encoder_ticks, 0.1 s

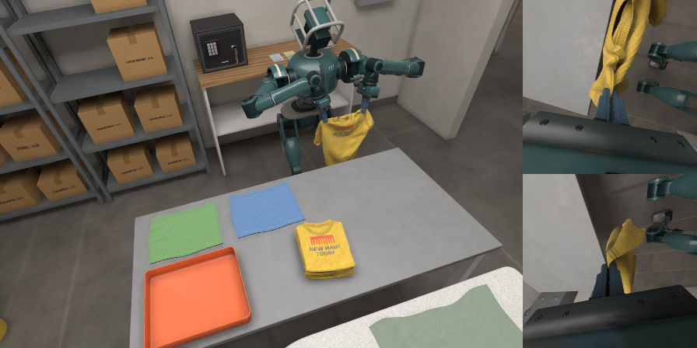R joints 94 39 -69 121 -83 94 -8, 382 -86 1021, 17 22 -96, -99 0 -17, 3. L joints 95 46 -70 123 -81 93 -10, 379 115 1021, 18 -22 -96, -98 -4 -17, 4. Torso joints 322. Base. Camera 1495 -634 1818, -72 14 -68, 27 96 -9
3119,2497,1259,3421,1103,3123,1952,3,3133,2570,1251,3452,1124,3107,1937,4,322,0,0,2048

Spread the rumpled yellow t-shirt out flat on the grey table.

3119,2497,1259,3421,1103,3123,1952,0,3133,2570,1251,3452,1124,3107,1937,0,322,0,0,2048
